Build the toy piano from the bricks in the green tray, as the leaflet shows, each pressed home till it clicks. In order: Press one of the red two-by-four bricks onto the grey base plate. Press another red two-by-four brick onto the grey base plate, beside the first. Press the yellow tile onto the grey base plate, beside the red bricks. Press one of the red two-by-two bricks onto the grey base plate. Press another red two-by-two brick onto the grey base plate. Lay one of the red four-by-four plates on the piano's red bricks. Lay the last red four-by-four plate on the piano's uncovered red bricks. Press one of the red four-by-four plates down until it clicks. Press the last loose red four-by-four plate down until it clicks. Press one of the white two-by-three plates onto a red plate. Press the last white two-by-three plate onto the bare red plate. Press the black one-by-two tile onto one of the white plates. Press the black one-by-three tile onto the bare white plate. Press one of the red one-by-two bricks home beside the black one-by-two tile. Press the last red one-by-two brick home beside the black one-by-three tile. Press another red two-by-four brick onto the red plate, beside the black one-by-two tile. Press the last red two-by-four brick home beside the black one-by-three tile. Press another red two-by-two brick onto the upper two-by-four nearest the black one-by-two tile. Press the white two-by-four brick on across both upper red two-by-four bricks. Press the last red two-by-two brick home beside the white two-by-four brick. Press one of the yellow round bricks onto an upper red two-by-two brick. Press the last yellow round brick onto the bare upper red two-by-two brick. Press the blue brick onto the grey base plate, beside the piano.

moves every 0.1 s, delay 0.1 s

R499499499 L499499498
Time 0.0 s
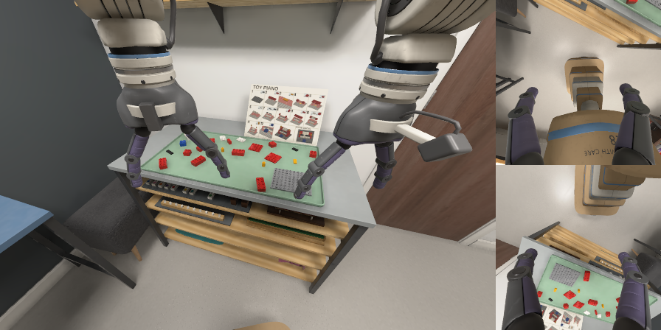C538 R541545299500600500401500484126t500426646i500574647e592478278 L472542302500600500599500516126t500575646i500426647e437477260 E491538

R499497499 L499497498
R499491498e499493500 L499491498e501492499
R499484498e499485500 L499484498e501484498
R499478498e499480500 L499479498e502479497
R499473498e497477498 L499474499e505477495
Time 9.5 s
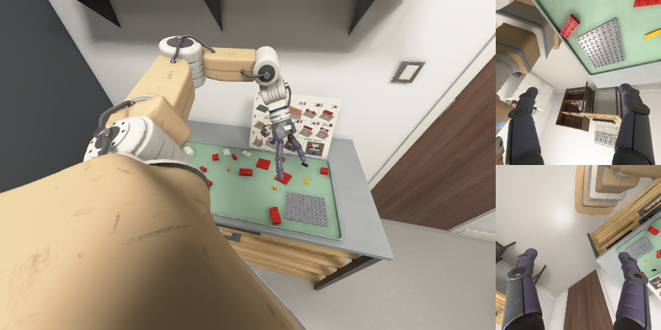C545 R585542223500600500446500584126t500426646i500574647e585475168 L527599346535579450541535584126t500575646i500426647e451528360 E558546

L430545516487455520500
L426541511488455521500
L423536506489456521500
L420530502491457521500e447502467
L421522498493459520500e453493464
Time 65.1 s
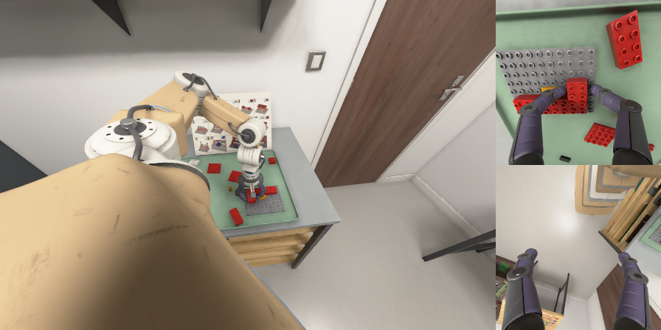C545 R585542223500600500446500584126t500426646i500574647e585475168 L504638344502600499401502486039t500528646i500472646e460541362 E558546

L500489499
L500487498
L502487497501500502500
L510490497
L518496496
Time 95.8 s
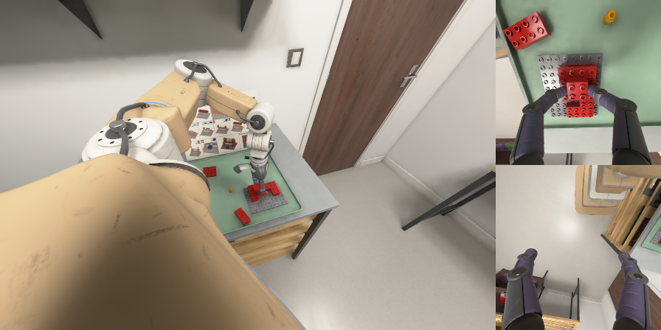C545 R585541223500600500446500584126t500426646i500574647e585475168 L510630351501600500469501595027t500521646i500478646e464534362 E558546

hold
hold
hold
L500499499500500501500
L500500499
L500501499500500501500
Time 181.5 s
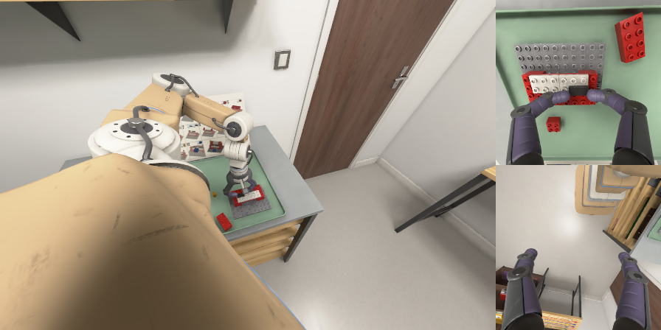C545 R585542223500600500446500584126t500426646i500574647e586475168 L493633344500600499406500467023t500521630i500482631e448541360 E558546

L500500499i500505500
L500500498i500505500
L500500498i500505500
L499501498t500497500i500501500
L499503499t500492498i500506497
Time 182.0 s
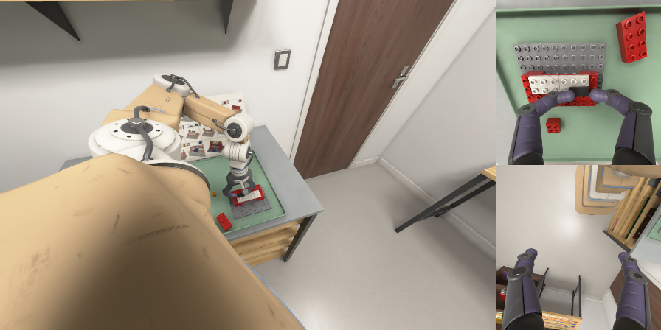C545 R585542223500600500446500584126t500426646i500574647e586475168 L493634343500600499406500467020t500524630i500488631e448541360 E558546

L499504499t500493500i500502500
L500504499t500494500
L501504499t500495498i500505498
L501503499t500490494i500513492
Lt500485490i500518487
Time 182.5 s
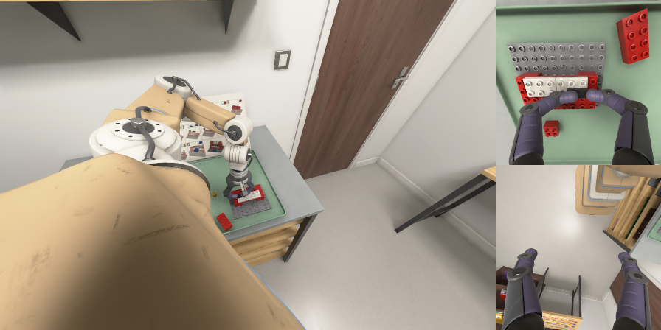C545 R585542223500600500446500584126t500426646i500574647e586475169 L493637344500600499406500467005t500517629i500495626e449542360 E558546

Lt500489493i500513491
Lt500490497i500511496
Lt500492498i500509497
Lt500493499i500508498
L500496499t500496499i500503499
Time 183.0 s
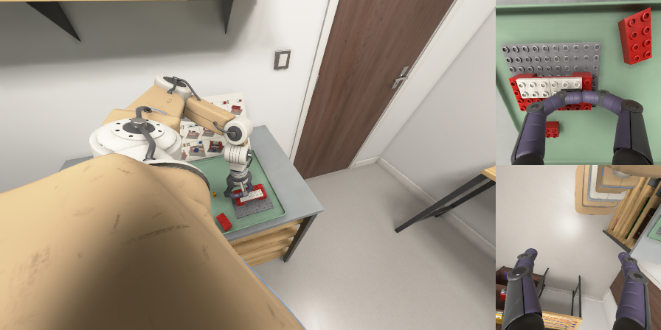C545 R585542223500600500446500584126t500426646i500574647e586475168 L493637344501600500406500467000t500511627i500499626e449542360 E558546

L500494499t500499501i500495502
L500493499t500502502i500489504
L500494499i500489504
hold
hold
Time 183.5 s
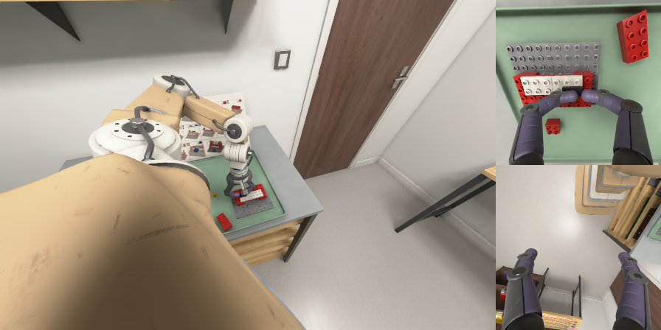C545 R585542223500600500446500584126t500426646i500574647e586475168 L493635344501600499406500467007t500513630i500489631e448542360 E558546

Li500498500
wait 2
L500497498
L500494498
L499486499
L499479499
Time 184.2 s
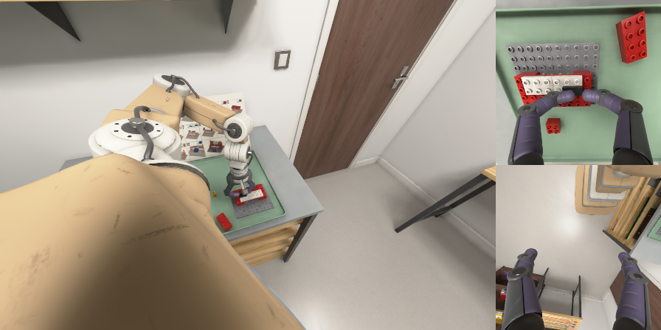C545 R585542223500600500446500584126t500426646i500574647e585475168 L493632344500600499406500467010t500513630i500487631e448541360 E558546

L500484499
hold
L500498499
hold
B500500501
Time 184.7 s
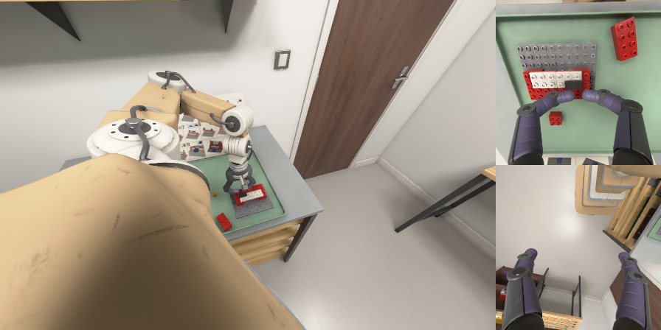C545 R585542223500600500446500584126t500426646i500574647e585475168 L493628344500600499406500467010t500513630i500487631e447539360 E558546

B498500509
B494499525
B489498542
B486497555
B484497562
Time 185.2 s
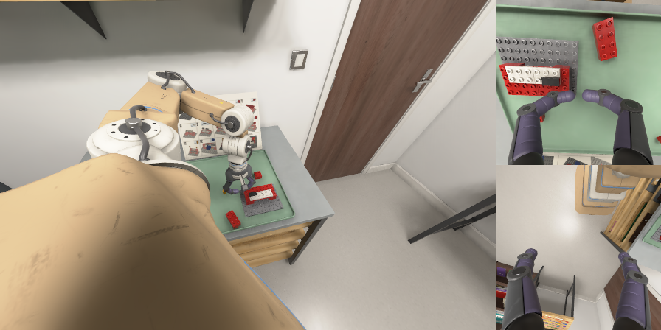C545 R584542223500600500446500584126t500426646i500574647e585475167 L493628343501600499406500467010t500513630i500487631e450539361 E558546

B483497564
B483497563
B486497554
B490498540
B494499525
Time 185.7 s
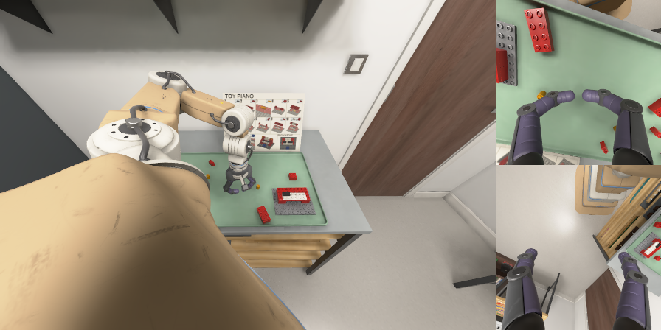C545 R585542223500600500446500584126t500426646i500574647e586475168 L493628344501600499406500467010t500513630i500487631e449539361 E558546

hold
hold
hold
hold
hold
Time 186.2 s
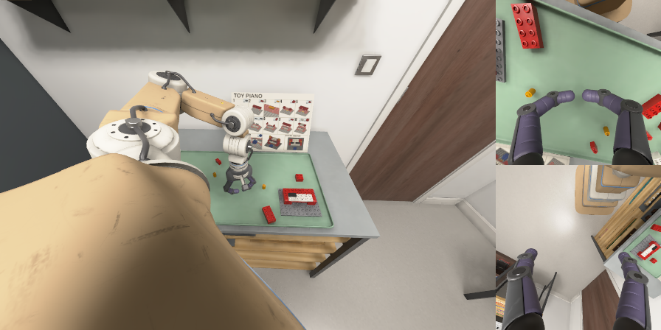C545 R585542223500600500446500584126t500426646i500574647e585475168 L493628344500600499406500467010t500513630i500487631e447539360 E558546

hold
hold
L488499501500508500500t500505500i500495500
L474500503500516500500t500506500i500494500
L461500504500524500500
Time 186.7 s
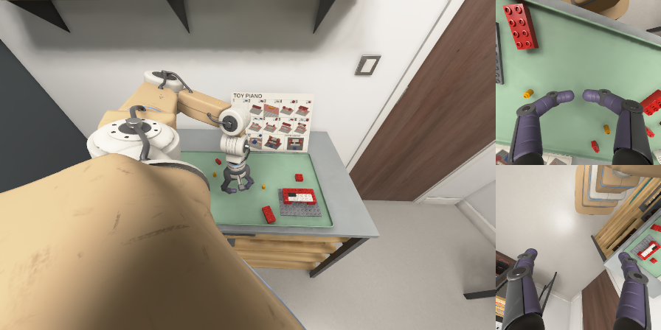C545 R585542223500600500446500584126t500426646i500574647e585475168 L486629345500600499402500482018t500518630i500483631e441538358 E558546

L454501505501529500500
L451502506501531500500
L451502506500531500500
L453502507500531500500
L453503507500531500500e465487470
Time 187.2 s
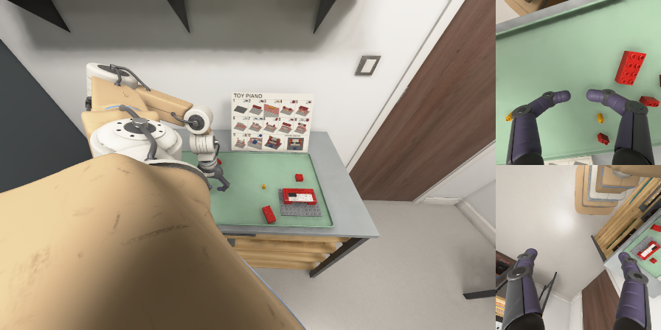C545 R585542223500600500446500584126t500426646i500574647e586475168 L460631349500600499408500539022t500520630i500481631e418531344 E558546

L452503506501531500500
L452503506501531500500
L451503506501531501500
L453503506500531500500
L452503506500531500500
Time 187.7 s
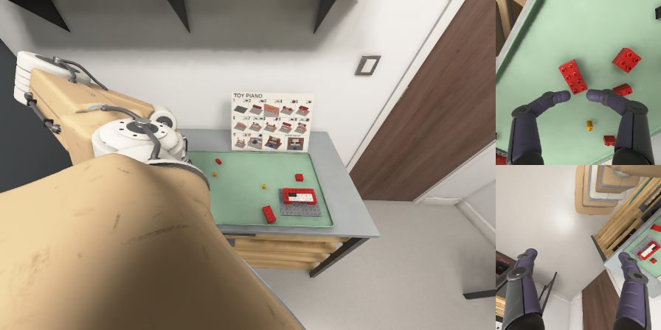C545 R585542223500600500446500584126t500426646i500574647e586475168 L434633353500600499444501583022t500520630i500481631e406523330 E558546

L451504506501532500500e491493484
L451504506501531500500e493495487
L452504507501531500500e496496492
L451505507501532500500
L453506506501532501500
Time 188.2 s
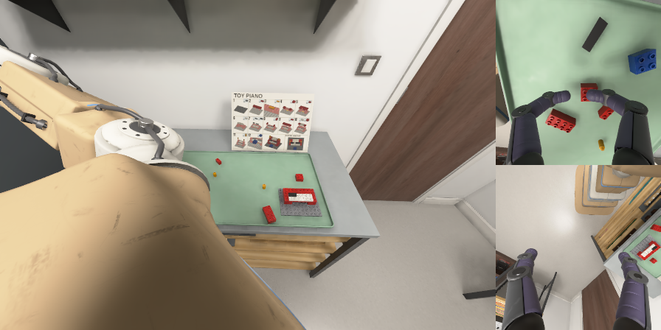C545 R585542223500600500446500584126t500426646i500574647e586475168 L407637356500600500499500600022t500520630i500481631e403521325 E558546

L461505505501532501500
L470504503501530500500
L481503501501522500500
L488503500500514500500
L494501500500507501500
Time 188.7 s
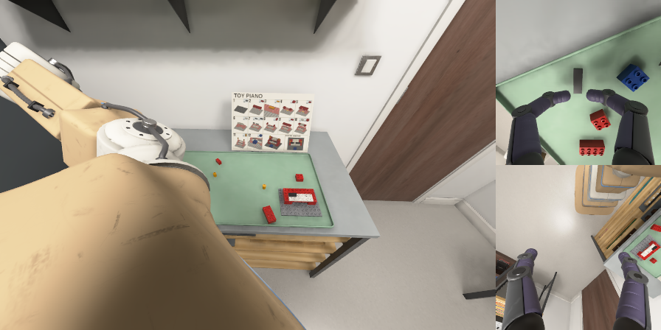C545 R585542223500600500446500584126t500426646i500574647e586475168 L395639358501600500538500592022t500520630i500481631e405521328 E558546

hold
hold
hold
L501506498
L501512498501501499500
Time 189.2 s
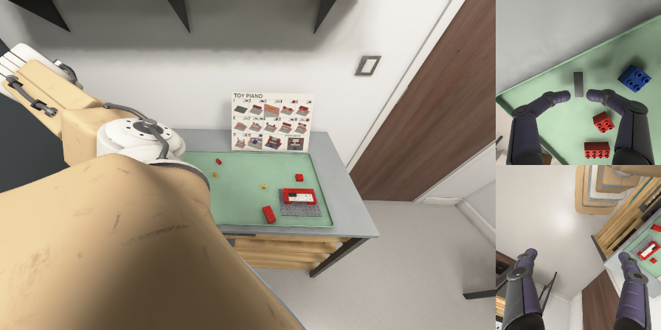C545 R585542223500600500446500584126t500426646i500574647e586475168 L395640358500600500540500592022t500520630i500481631e405522329 E558546

L500514498
L500512498
L500508499
L500504499
hold
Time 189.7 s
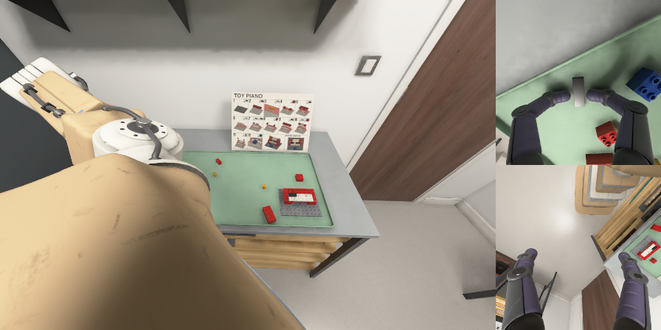C545 R585542223500600500446500584126t500426646i500574647e586475168 L395647358500600501541499591022t500520630i500481630e406527330 E558546

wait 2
L500498499t500494500i500504500
L500497499499499500500
L500497499i500505500
L500497498t500497500i500505500
Lt500501499i500502499e498500497
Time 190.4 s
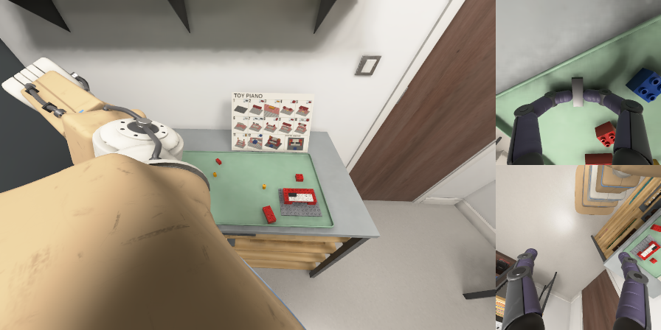C545 R585542223500600500446500584126t500426646i500574647e586475168 L395646358500600500540500591013t500514630i500485630e406527331 E558546

Lt500500498i500502498
Lt500498498i500503498
Li500503499
Lt500498500
hold
L500495499
L500491499i500503499
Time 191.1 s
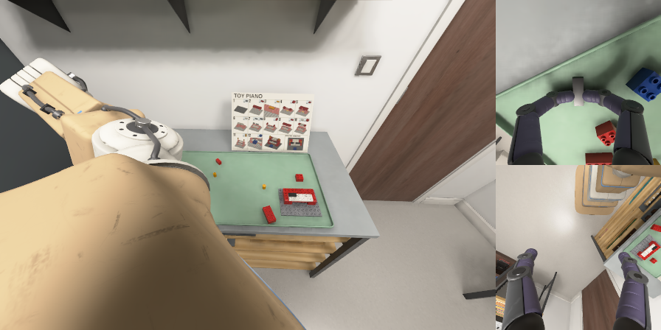C545 R585542223500600500446500584126t500426646i500574647e586475168 L395646358500600500540500591010t500514629i500487630e405527330 E558546

L500483499
L500478499
L500484498
hold
hold
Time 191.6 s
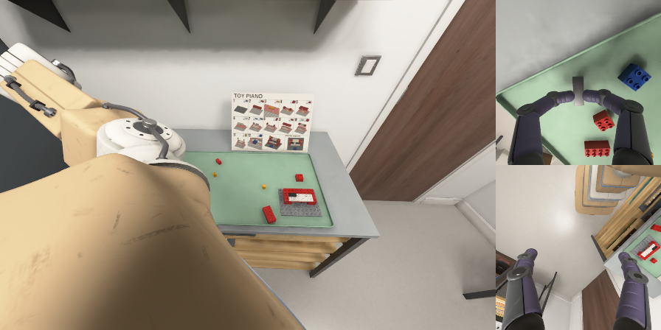C545 R585542223500600500446500584126t500426646i500574647e586475169 L395639358500600500540500591010t500514629i500487630e405521328 E558546

L500499500
B501500500
B507496502
L500498499 B518489503
B526484504
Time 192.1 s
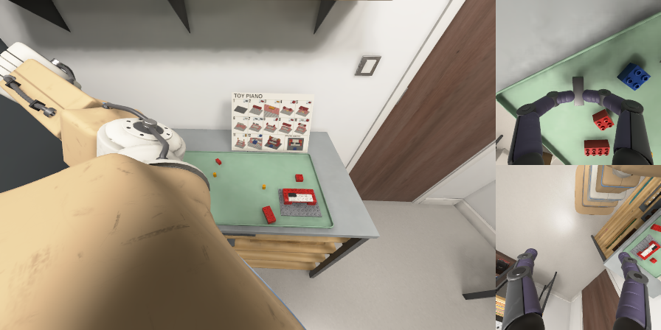C545 R585542223500600500446500584126t500426646i500574647e590475168 L396639358501600500540500591010t500514629i500487630e408521328 E558546

B526484505
B518489503
hold
hold
hold
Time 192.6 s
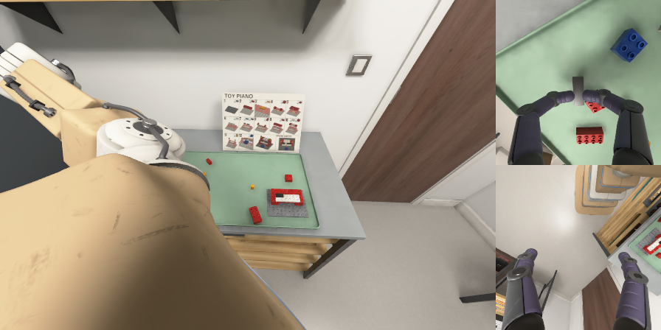C545 R584543223499600500446500584126t500426646i500574647e584475168 L394638358500600500540500591010t500514629i500487630e403521327 E558546

hold
hold
hold
hold
hold
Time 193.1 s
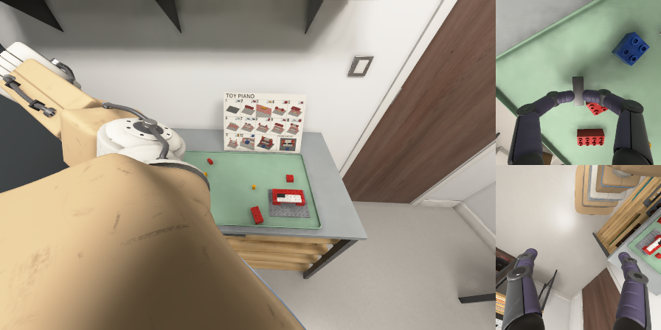C545 R585543223500600500446500584126t500426646i500574647e586475168 L395638358500600500540500591010t500514629i500487630e404521328 E558546

hold
hold
L514495497500499500500
L530492495500498500500
L543492494500497500500
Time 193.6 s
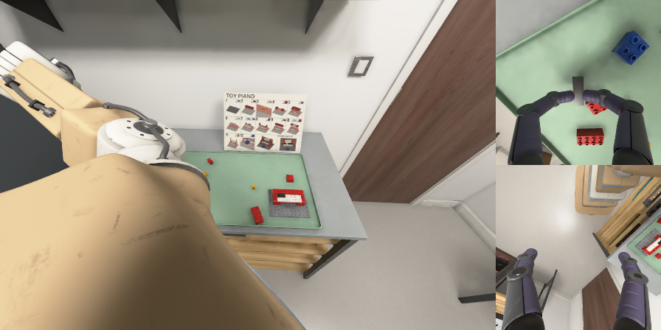C545 R585542223500600500446500584126t500426646i500574647e586475168 L399638358500600500539500592010t500514629i500487630e405519327 E558546

L553493494500496500500
L557494493500496500500
L558494493500496500500e506506511
L557495493500496499500e508510514
L558495493500496499500e511513518
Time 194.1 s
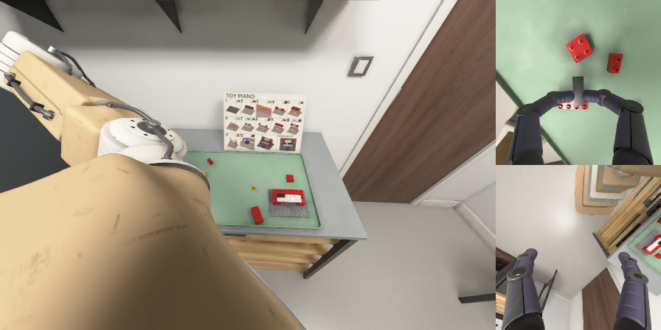C545 R585543223500600500446500584126t500426646i500574647e586475168 L428635355500600500533500594010t500514629i500487630e408520332 E558546

L557496492499496500500
L557496493500496500500
L556496493500496500500
L557496493500496500500
L557496493500496500500
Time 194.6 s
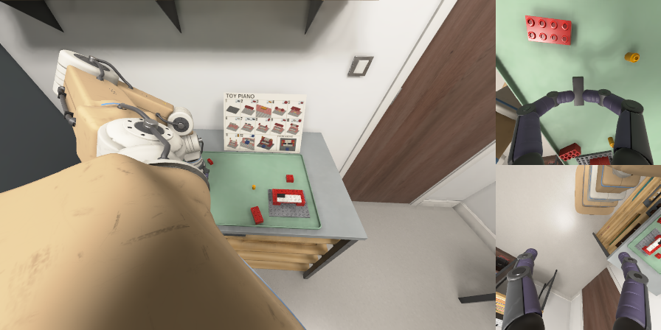C545 R585543223500600500446500584126t500426646i500574647e586475168 L459633352500600500526500597010t500514629i500487630e420530347 E558546

L557496493500496500500
L558497493500496500500
L557497493500496500500
L556497493500496500500
L557497492500496500500e558511513
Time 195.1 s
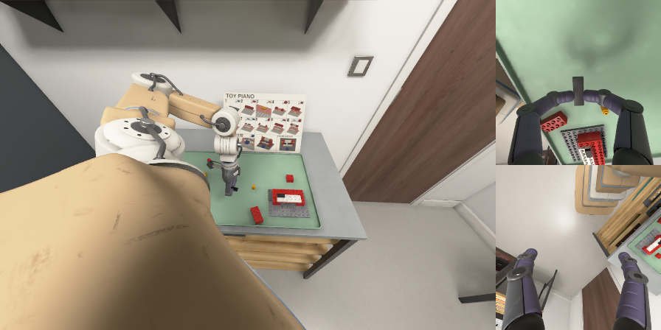C545 R585543223500600500446500584126t500426646i500574647e586475168 L491632349500600500518500598010t500514629i500487630e447543359 E558546

L557498492500496500500e561501509
L556497493500496500500e562493504
L556497493501496500500e561488499
L556498494501497499500e559491493
L557499493501497499500e559494487
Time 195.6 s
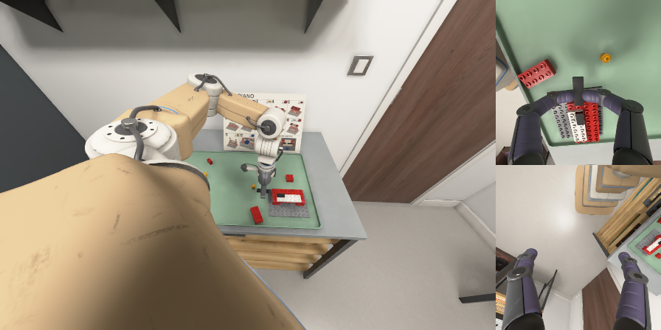C545 R585542223500600500446500584126t500426646i500574647e585475168 L525632346500600500510500599010t500514629i500487630e480540360 E558546

L554500493500496500500e554497483
L545501494500496499500
L533501495501496499500
L519502496
L510502498500498499500
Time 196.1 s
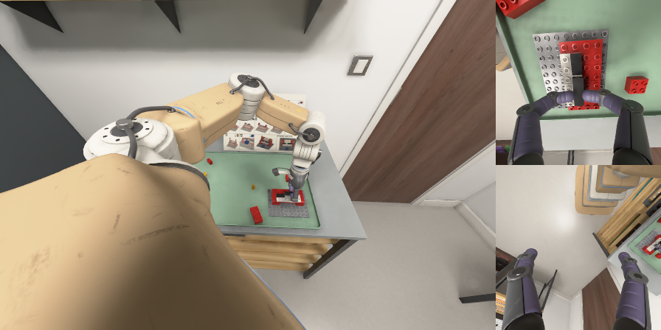C545 R584542223500600500446500584126t500426646i500574647e585475168 L546633344500600500504500600010t500514629i500487630e500540353 E558546

L504501499500499499500
hold
hold
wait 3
L498499500
hold
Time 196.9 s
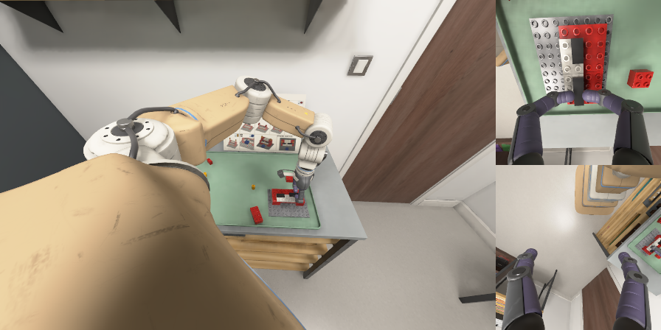C545 R584542223500600500446500584126t500426646i500574647e585475168 L548634344500600500503500600010t500514629i500487630e501541352 E558546

hold
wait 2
L499500499500500501500
L499501499
L499501499
L499501499
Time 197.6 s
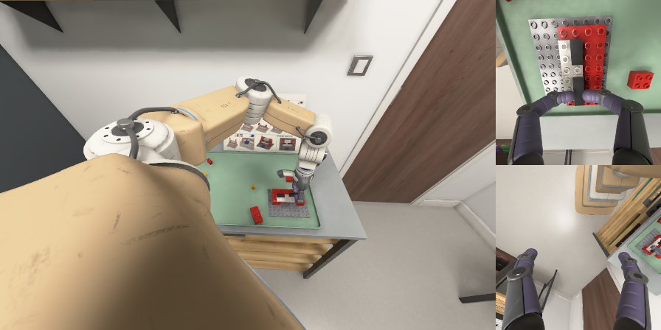C545 R584542223500600500446500584126t500426646i500574647e585475168 L548635344499600500503500600010t500514629i500487630e501541352 E558546

hold
L499500499
L500500499
hold
L499499499
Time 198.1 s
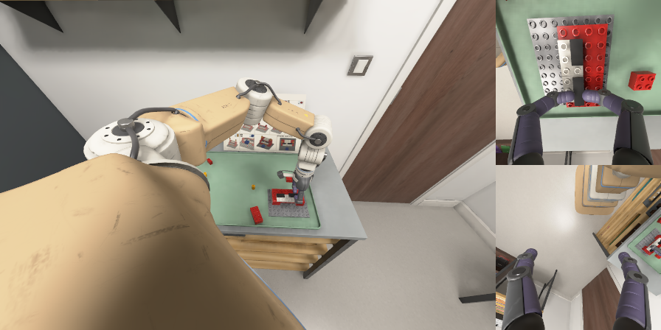C545 R584542223500600500446500584126t500426646i500574647e585475168 L548636344499600500503500600010t500514629i500487630e501542352 E558546

hold
hold
Li500501500
Lt500499500i500501500
L499498499t500502500i500498500
Lt500505500i500495500
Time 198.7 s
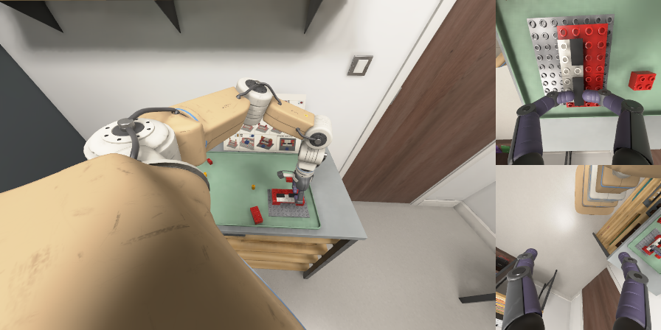C545 R584542223500600500446500584126t500426646i500574647e585475168 L548635344499600500503500600010t500514630i500487630e501541352 E558546

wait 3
Li500499501
Lt500500501
hold
L499497499
L499496499
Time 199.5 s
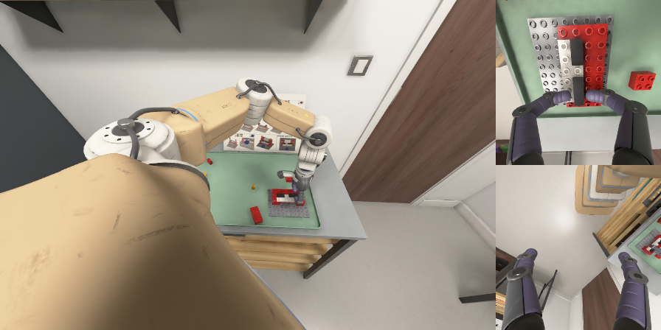C545 R584542223500600500446500584126t500426646i500574647e585475168 L548635344499600500503500600020t500519630i500482631e501541352 E558546

L499495499
L499494499
L499495499500500499500
hold
L499498499
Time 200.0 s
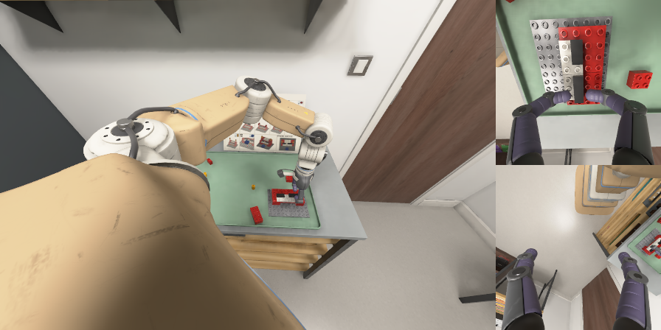C545 R584542223500600500446500584126t500426646i500574647e585475168 L547634344500600500503500600020t500519630i500482631e500540352 E558546

hold
hold
L499497499t500495500i500505500
hold
L499499499t500495500i500505500
L499502499t500497500i500505500
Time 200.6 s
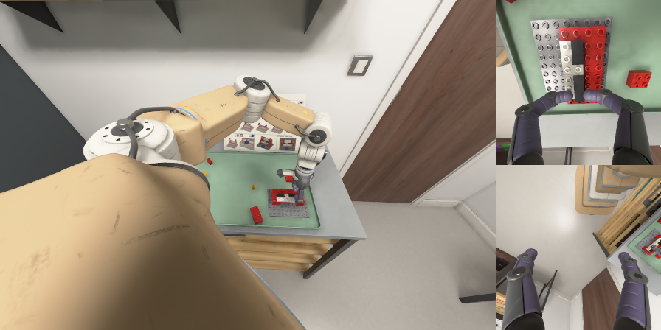C545 R584542223500600500446500584126t500426646i500574647e585475168 L547634344500600500503500600011t500514630i500487631e500540353 E558546

L499504499t500497500i500504500
L499504499t500497500
L499504499t500500499i500503499
L499505499t500497498i500507497
L499506499t500496497i500510495
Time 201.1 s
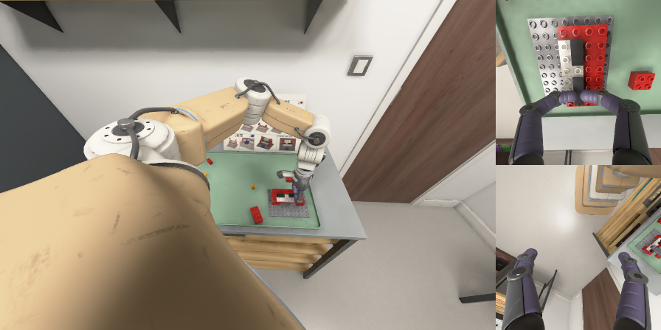C545 R584542223500600500446500584126t500426646i500574647e585475168 L548636344500600500503500600001t500510628i500493629e501542352 E558546

L499506499
Li500505498
Lt500498501i500502500
Lt500499501i500501501
Lt500500502i500500502
L498503499i500498502
Lt500501502
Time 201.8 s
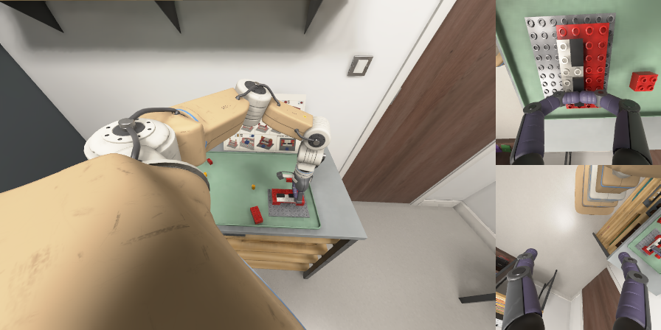C545 R585542223500600500446500584126t500426646i500574647e585475168 L548637344500600500503500600000t500508627i500496627e501542352 E558546

Li500497503
L498504498500500501500t500502503
hold
hold
Lt500501502i500499502
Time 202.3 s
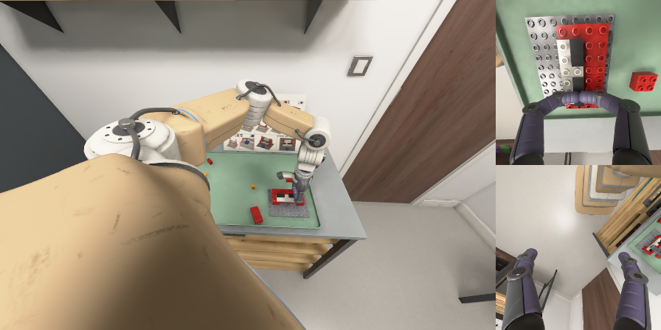C545 R585542223500600500446500584126t500426646i500574647e585475169 L548637344500600500503500600000t500508627i500495627e501542352 E558546

L498502499
L498496499t500502503i500497503
L498489499t500503503i500495503
L499480499t500503502i500494502
L499475498e501482501
L499482499
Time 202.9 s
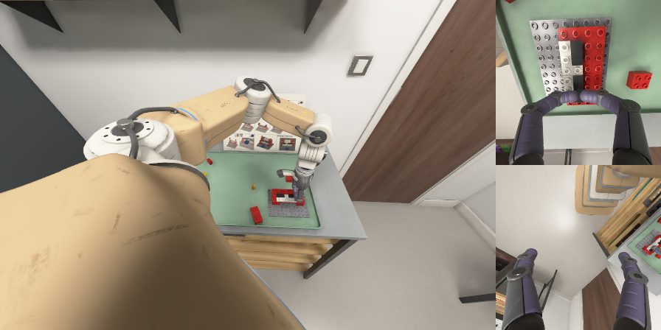C545 R584542223500600500446500584126t500426646i500574647e585475168 L547631344500600500503500600005t500511630i500490630e500538353 E558546

L499493499
hold
hold
Li500499501
Lt500508507i500493507
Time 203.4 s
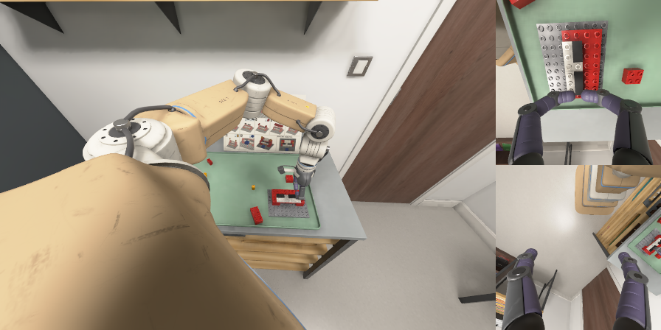C545 R584543223500600500446500584126t500426646i500574647e585475168 L547629344500600500503500600007t500512630i500488630e500537353 E558546

Lt500525516i500474516
Lt500545517i500458517
Lt500552509i500450510
Lt500536502
Lt500520498i500476498
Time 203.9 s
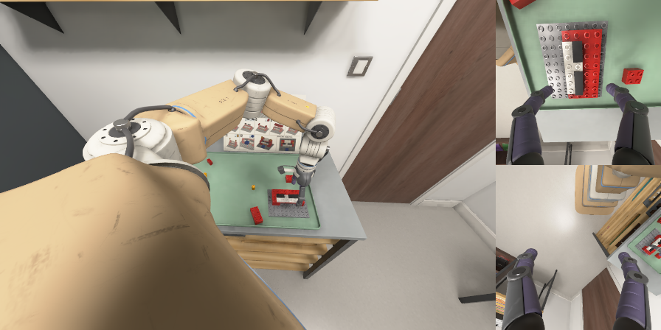C545 R584543223500600500446500584126t500426646i500574647e585475168 L547629344500600500503500600113t500567648i500437649e500537353 E558546

Lt500508498
hold
L497499500500499500500t500496500i500505499
L486499502500496500500t500484500i500511500
L472499505500493500500t500486500i500510499
